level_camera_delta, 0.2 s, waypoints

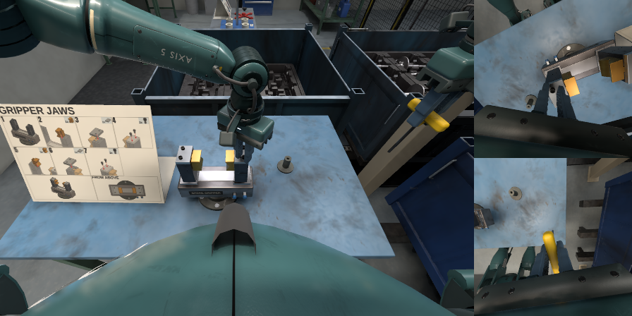R 354 235 291, 0 100 0, 98 0 18, 16. L 16 360 304, 0 100 0, -82 0 58, 16. Base. Head -1 51. Camera 566, 0 77 63, 100 0 0

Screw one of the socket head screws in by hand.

R500499500500500500484 L501500500500440500500 B500500500 E500500
